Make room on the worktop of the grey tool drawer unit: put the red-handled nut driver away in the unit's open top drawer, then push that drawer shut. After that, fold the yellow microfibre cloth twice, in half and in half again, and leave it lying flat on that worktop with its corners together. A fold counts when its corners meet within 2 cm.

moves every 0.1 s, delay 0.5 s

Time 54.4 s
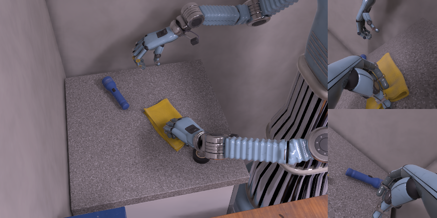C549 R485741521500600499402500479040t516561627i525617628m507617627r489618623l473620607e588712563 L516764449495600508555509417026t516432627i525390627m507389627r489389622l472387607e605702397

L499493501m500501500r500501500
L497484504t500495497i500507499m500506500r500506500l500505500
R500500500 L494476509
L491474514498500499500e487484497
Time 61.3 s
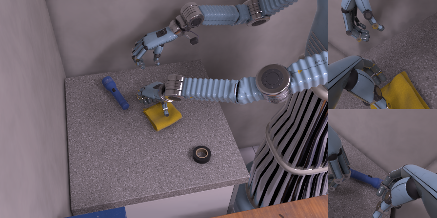C549 R485741521500600499402500479040t516561627i525617628m507617627r489618623l473620607e588712563 L494757481509599487556484419081t516458628i525361628m506360627r489362622l473360606e576684433

hold
hold
L500501501t500495500i500505500m500505500r500505500l500505500
L499503502500499500500t500489500i500511500m500511500r500511500l500510500
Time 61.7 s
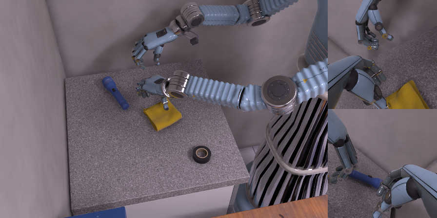C549 R485741521500600499402500479040t516561627i525617628m507617627r489618623l473620607e588712563 L493750482505600494560492421080t517458627i525362627m506361627r489361622l473357606e578685425

L499505502499497500500t499488500i500512500m500512500r500512500l500511500
L498507503498497499500t499488500i500512500m500512500r500512500l499511499
L498508504499497499500t500488499i500512500m500512500r500512500l499511500
L498509505499496499500t500490499i500512500m500512500r500512500l500511500
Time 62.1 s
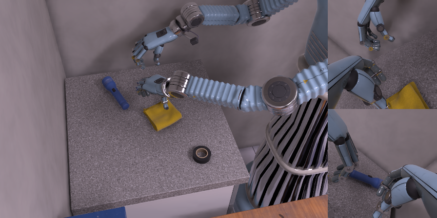C549 R485741521500600499402500479040t516561627i525617628m507617627r489618623l473620607e588712563 L493750482505600494560492421081t517459627i525362627m506361627r489361622l473358606e578686425

L498512503498496499500t500499500i500501500m500501500r500506500l500506500
L498513502t500497500i500504500m500504500r500504500l500504500
L499514501499499500500i500501500m500501500l500503500
L500513501t500495500i500504500
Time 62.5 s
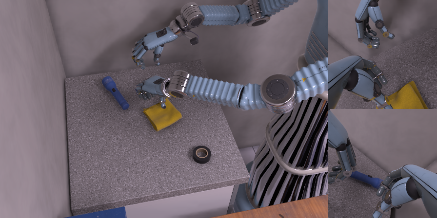C549 R485741521500600499402500479040t516561627i525617628m507617627r489618623l473620607e588712563 L492752483507600493563491423052t516444628i525376627m506376627r489375622l473372606e577686427

L500510501t500501500i500501500
L500507501t500499500i500502500m500501500r500505500l500505500
Lt500501499i500501500m500502500r500501500l499500500
Lt500501500m500501500r500503500l500503500
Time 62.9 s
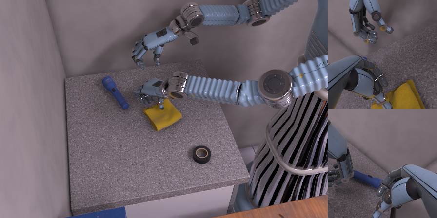C549 R485741521500600499402500479040t516561627i525617628m507617627r489618623l473620607e588712563 L492758485508599492566488426039t516438627i525383627m506383627r489384622l472381606e577686432

L501500499t500499500i500502500m500501500r500503500l500503500
Lt500495500i500504500m500502500r500504500l500505500
Lt500496500
Lr500502500
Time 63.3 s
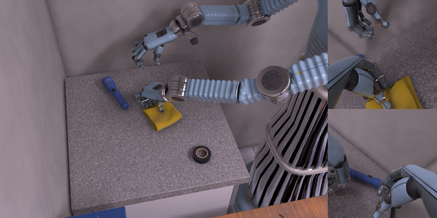C549 R485741521500600499402500479040t516561627i525617628m507617627r489618623l473620607e588712563 L492762485508599492566488426034t516436627i525386627m506385627r489387622l473385606e577687437

Lt500496499i500504500m500504500r500505500l500504500
hold
L501499499501500500500t500498499i500502499r500502500l500502500
L502499498502500501500t500500502i500499500m500502500r500496500l500497500
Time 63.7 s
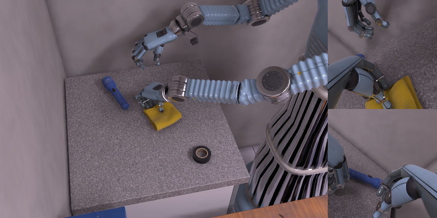C549 R485741521500600499402500479040t516561627i525617628m507617627r489618623l473620607e588712563 L492762485508599491566488426030t516434627i525389627m506387628r489391622l472388606e577687437

L503499497502500502500t500500502i500499500l500496500
L503499496503500503500t500499502i500502501m500504500r500499500l500499500
L503499496504500503500t500498500i500501500m500501499r500505500l500505500
L504499496505500504500t500497500i500502500r500506500
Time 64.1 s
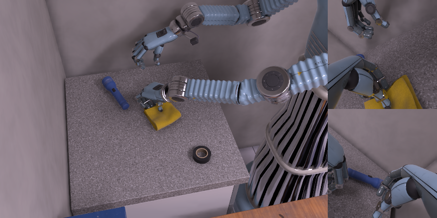C549 R485741521500600499402500479040t516561627i525617628m507617627r489618623l473620607e588712563 L492762485508599491566488426023t516431626i525393627m506390628r489395622l472392606e577687437

L504499496506500505500t500495498i499503499m500501499r500505500l500505500
L504499495507499506500i499504499
L504499496506500505500t501492496i499508499m500507500r500506500l500506500
L503500497504500504500i500506500
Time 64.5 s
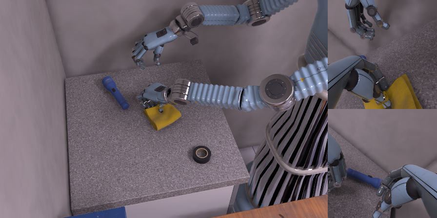C549 R485741521500600499402500479040t516561627i525617628m507617627r489618623l473620607e588712563 L492761484505600495567493426020t516429628i525393627m506393628r489392622l473389606e579690432

hold
L501500500
L501497499499500499500
L501494498498500498500
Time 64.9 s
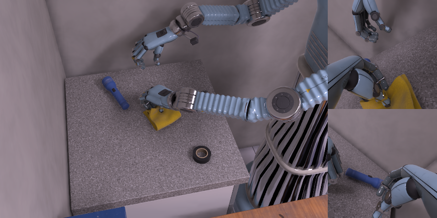C549 R485741521500600499402500479040t516561627i525617628m507617627r489618623l473620607e588712563 L494761482497600504567505426013t516424627i524396627m506394627r489398622l473395606e583695425

L501488497497500497500
L503483497496500496500t500497500e494485487
L504481495497500497500e495485484
L504481494498500498500
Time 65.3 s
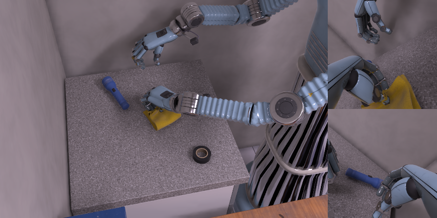C549 R485741521500600499402500479040t516561627i525617628m507617627r489618623l473620607e588712563 L494761482495600506567508426007t517422625i525399627m506399627r489403622l473400606e586697423

L504485495
L503490497t500497499r500501500l500501500
L502495498
hold
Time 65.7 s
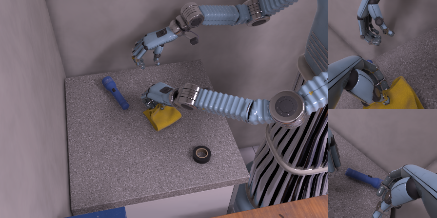C549 R485741521500600499402500479040t516561627i525617628m507617627r489618623l473620607e588712563 L495755481499600501567502426007t517422626i525400627m506399627r489403622l473400606e584693419

hold
L500500501
L498501503500501499500
L496502505499501498500
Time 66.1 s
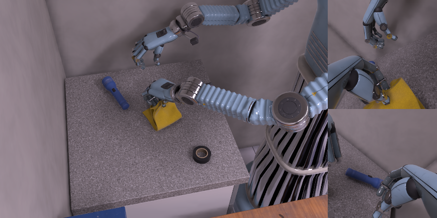C549 R485741521500600499402500479040t516561627i525617628m507617627r489618623l473620607e588712563 L496749478500600500567500426006t516422626i525399627m506399627r489403622l473401606e584690414

L494506509497500498500
L492509512497500498500
L492512512497500498500
L492513511497499498500
L495515508497500498500
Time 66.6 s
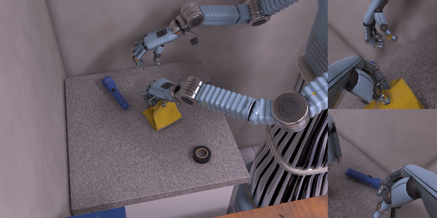C549 R485741521500600499402500479040t516561627i525617628m507617627r489618623l473620607e588712563 L496750479501600500567500426006t516422626i525399627m506398627r489404622l473401606e583689415

L497513505497500498500
L498510502
L499506501
hold
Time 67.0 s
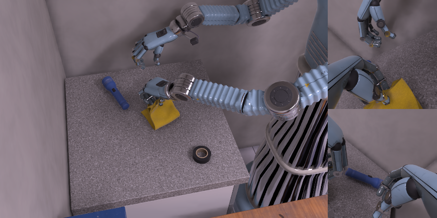C549 R485741521500600499402500479040t516561627i525617628m507617627r489618623l473620607e588712563 L493753483505600496567494426006t516422626i525399627m506399627r489404622l473401606e579688424

hold
hold
hold
L498500501
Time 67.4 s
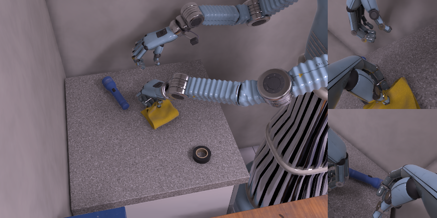C549 R485741521500600499402500479040t516561627i525617628m507617627r489618623l473620607e588712563 L492759486508599493567489426006t516422626i525399627m506399627r489404622l473401606e577687435

L497500503t500500501i500500499m500499500r500496500l500496500
L496499505t500507501i500493500m500493500r500489500l500489500
L496499505t500508501i500490500m500491500r500488500l500488500
L496499505t500513500i500484500m500486500r500482500l501487500
L496498504t500509500i500489500l500488500
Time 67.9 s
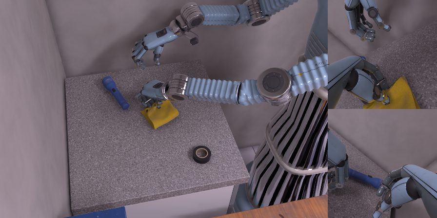C549 R485741521500600499402500479040t516561627i525617628m507617627r489618623l473620607e588712563 L492760486507599493567490426006t516422626i525399627m506399627r489404622l473401606e577687435

L497497504500499501500t500509500
L498494502501497502500t500507500
L499490499503496503500
L500484499504495503500t500499498
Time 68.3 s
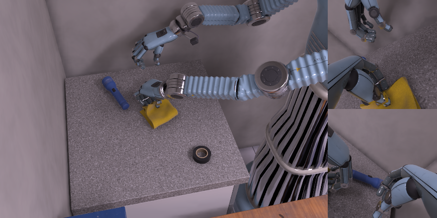C549 R485741521500600499402500479040t516561627i525617628m507617627r489618623l473620607e588712563 L490760487508599493567490426017t516426627i525394627m506393627r489395622l473392607e576685441

L502480499504495503500
L503479499503496503500t500499500
L503483498502498502500
L503489499502499501500e501496486
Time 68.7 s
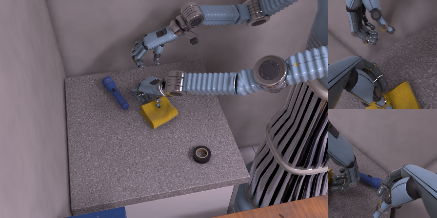C549 R485741521500600499402500479040t516561627i525617628m507617627r489618623l473620607e588712563 L488758489506600493568491427041t516440629i525383627m506383627r489382622l473380607e576684442

L502495499
hold
L500499500500500500500
hold
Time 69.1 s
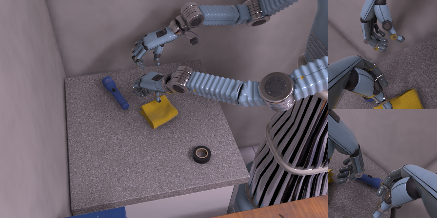C549 R485741521500600499402500479040t516561627i525617628m507617627r489618623l473620607e588712563 L488751489502600498574498432040t516439627i525383627m506383627r489382622l473380607e578687429

hold
L503502502501501501500r500504500l500503500
L507505505501502501500t500498500i500501500m500501500r500506500l500505500
L512509508501503502500t500496499i500505500m500505500r500504500l500504500
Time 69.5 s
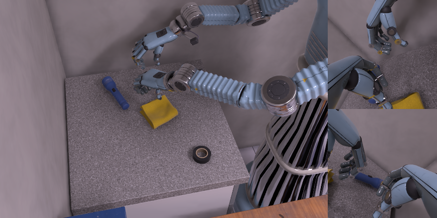C549 R485741521500600499402500479040t516561627i525617628m507617627r489618623l473620607e588712563 L489748488501600500574500433040t516439627i525383627m506383627r489382622l473380607e578686425

L516512510502505502500t500495499r500502500
L515514509502505502500t500499500i500501500m501500500r500501500
L511516507502503501500t500497500i500502500m500501500
L507516505501502501500t500499500m500501500
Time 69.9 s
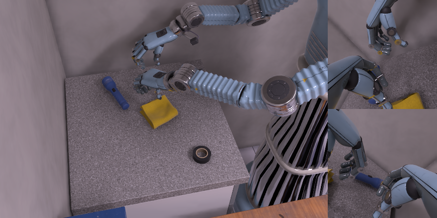C549 R485741521500600499402500479040t516561627i525617628m507617627r489618623l473620607e588712563 L489748489500600501574500433040t516439627i525383627m506383627r489382622l473380607e578686425

L503514502
L501510500
L500507499
hold
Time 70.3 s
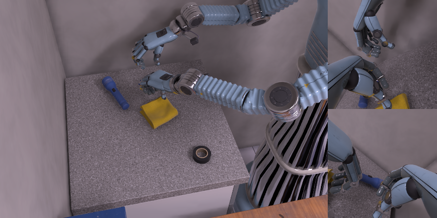C549 R485741521500600499402500479040t516561627i525617628m507617627r489618623l473620607e588712563 L495753493497600503570504428031t516435627i525387627m506387627r489387622l473384607e581691424

L500500500
hold
hold
L500502499499500498500t500499500r500503500l500504500
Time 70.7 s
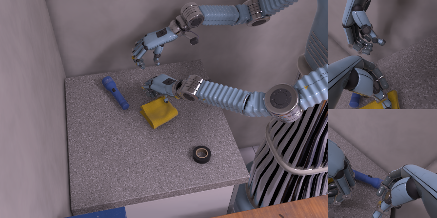C549 R485741521500600499402500479040t516561627i525617628m507617627r489618623l473620607e588712563 L496759494496600504568505427029t516434627i525388627m507388627r489387622l473384607e583694426

L501504498497500497500t500497500i500501500m500501500r500506500l500506500
L502503498t500497501i500504500m500505500r500504500l500504500
L502501498500500500500t500495500i500505500r500505500l500504500
L503499497503500502500t500495499i500505500m500505500l500503500
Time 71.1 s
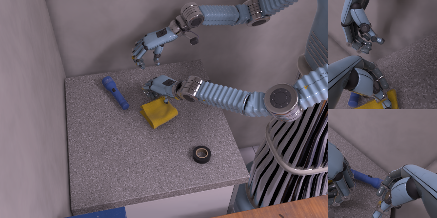C549 R485741521500600499402500479040t516561627i525617628m507617627r489618623l473620607e588712563 L496760494497600504568505427029t516434627i525388627m507388627r489387622l473384607e583694427

L503499497505500504500t500496499i500505500m500505500r500505500l500504500
L504500497505500505500i500505500m500505500l500504500
L504500497505500505500i500505500m500505500r500505500l500505500
L503500497504500504500i500505500m500505500r500505500l500505500
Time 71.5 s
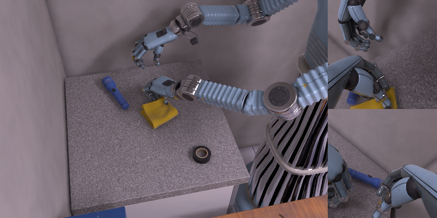C549 R485741521500600499402500479040t516561627i525617628m507617627r489618623l473620607e588712563 L497761493499600501568501427024t516431627i525391627m506390627r489392623l473389607e582693427

L502500498t500498500i500505500m500505500r500505500l500505500
Lt500495500i500505500m500505500r500505500l499505500
L501499499i500505500m500505500r500505500l499505500
L501495499499500499500t500500499i500505500m500506499r500505500l500505500
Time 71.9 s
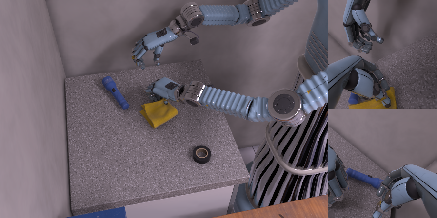C549 R485741521500600499402500479040t516561627i525617628m507617627r489618623l473620607e588712563 L498761493493599508568510427012t517425627i525397627m506396627r489397623l473394606e585697424

L502490498497500497500t499505501i500505500m500501499r500505500l500506500
L504482494495500495500i500505500r500504500
L507476490494501494500t500499500i500502500m500501500
L511475484495502495500t500491498m500502500e496480475
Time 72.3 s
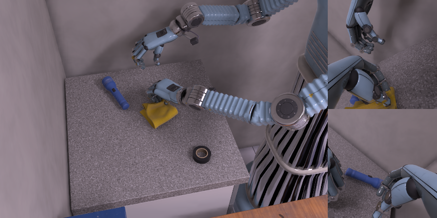C549 R485741521500600499402500479040t516561627i525617628m507617627r489618623l473620607e588712563 L498760492491599510568514428007t517424627i525403627m507400628r489403623l472400606e587699422

L515477479496502496500t501487497i499502499m500504500
L519480474498503498500t501488496i499504498m500504499
L521486471500504499500t501491497
L522494469501504500500i499505499
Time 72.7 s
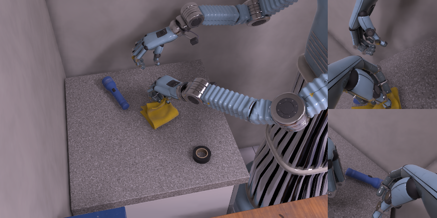C549 R485741521500600499402500479040t516561627i525617628m507617627r489618623l473620607e588712563 L500755490496600505568506427008t516429628i525408628m507402627r489409623l472406607e586695419

L522502469502504500500
L523509469503505501500
L523513470503505501500
L520517472502504501500
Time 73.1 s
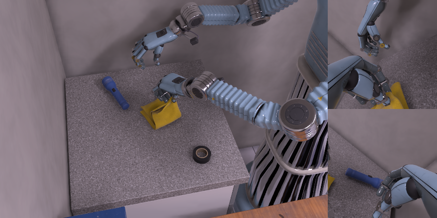C549 R485741521500600499402500479040t516561627i525617628m507617627r489618623l473620607e588712563 L507746480500600500566500425001t516423627i525407627m507405627r489410623l472407607e587688406

L517521474502504501500
L515523477502504501500
L513522481502503501500
L509517486501502500500
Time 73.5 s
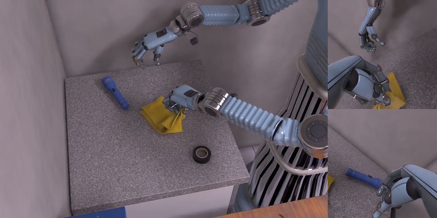C549 R485741521500600499402500479040t516561627i525617628m507617627r489618623l473620607e588712563 L516747466498600503561504421001t516423627i525407627m507405627r489410623l472407607e596689393

L506511492501501500500
L503505497
L502503499
hold
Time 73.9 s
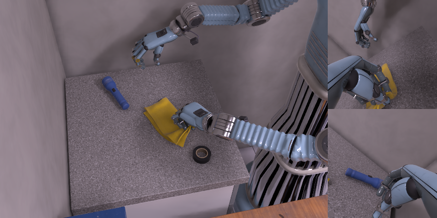C549 R485741521500600499402500479040t516561627i525617628m507617627r489618623l473620607e588712563 L523756456496600506556507417001t516423627i525407627m507405627r489410623l472407607e606694388

hold
L501499499
L502499497t500494498i499502499m500501500r500497500l500498500
L503499495t500501500i500491500m500491500r500488500l499487500
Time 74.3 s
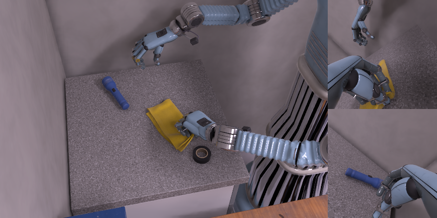C549 R485741521500600499402500479040t516561627i525617628m507617627r489618623l473620607e588712563 L526760453496600508555509417001t516423627i525406627m507405627r489410623l472407607e611697388

L504499494i500493500m500494500r500489500l500490500
L504498495t500508501i500481500m499483500r500482500l500482500
L504497496t501513500i499483500m499486500l501487500
L502495497499498499500t501510500i499488500m500489500r500488500l500488499
L501493498497495498500t500509500i500497500
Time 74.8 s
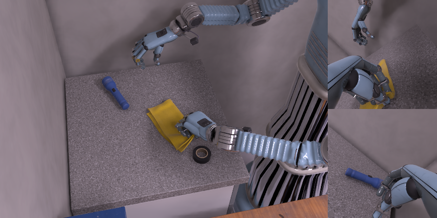C549 R485741521500600499402500479040t516561627i525617628m507617627r489618623l473620607e588712563 L526760452496600508555509417001t516423627i525406627m507404627r489408623l472406607e611697387

L500489499496491497500t499503500e495480488
L499486499496488497500t500499499i500501500l500499500
L496488498497485497500t500498498
R501500499 L493493498498483498500
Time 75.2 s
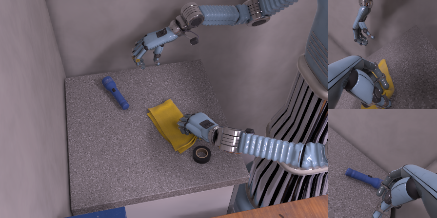C549 R485741521500600499402500479040t516561627i525617628m507617627r489618623l473620607e588712563 L528759450496600507555508417028t517431627i525386627m506387627r489389623l472386607e613697386

R501501496500499500500t500501500 L490497497499482499500t500501499
R500503490500498500500r500499500l500499500 L489499497500482500500
R500506482500497500500t500503500i500498500m500499500 L489501496500482500500
R501508475500495500500t500499500i501500500m500500501 L488502495500482500500
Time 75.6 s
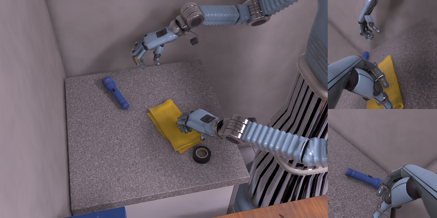C549 R485741521500600499402500479040t516561627i525617628m507617627r489618623l473620607e588712563 L527755449499600501567501426034t516436628i525386627m507385627r489385623l472382606e612689381

R501510470500494500500t500502500i500499500m500499500r500499500 L488502494500481501500
R501511468500494501500t500499500r500499500l500499500 L488501494500481501500
R502512467500494500500t500502500i500498500 L488501495499482500500
R501511467500494500500t500499500i500500499r500499500 L488502495499482500500
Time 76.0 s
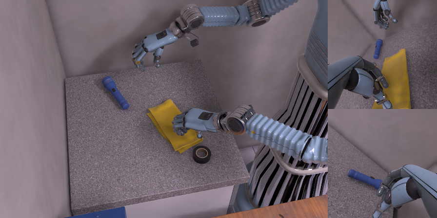C549 R485742518500600499403500477039t516561627i525617628m507617627r489618623l473620607e587712562 L523753447501600500585499447034t516436627i525386627m507385627r489385623l472382606e613693383

R501510467500493501500t500501500i500499500m500499500r500499500 L488502496500481500500
R503511468500493500500t500503500i500498500m500498500 L489502496500481500500
R502509470500494500500t500505500i500496500 L490502496499483500500
R502509473500495500500t500499500i500499500m499500500 L491503496499484500500e492507519
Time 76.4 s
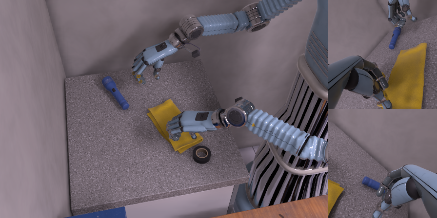C549 R486747505500600500405500469037t516562627i525616628m507616627r489617623l473619607e586713556 L517754445500600501596500472034t516436627i525386627m507385627r489385623l472382606e616703390

R501506480500496501500t500499499i500501500m500500501 L493502497499488500500e492504515
R501503487m500500501 L496501498500492500500
R501501494499499500500m501500500 L498501499
Rm500500499
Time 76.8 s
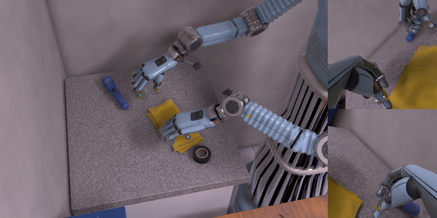C549 R486752490500600500409500460034t516564627i525614627m507615627r489616623l473619607e583714549 L512754443500600501600500500034t516436627i525386627m507385627r489385623l472382606e614710400

L500500500499500500500
hold
Rt500498500
R500500500t500504501i500495500m500495500r500495500l500496500 Lt500496500i500505500m500505500r500505500l500505500
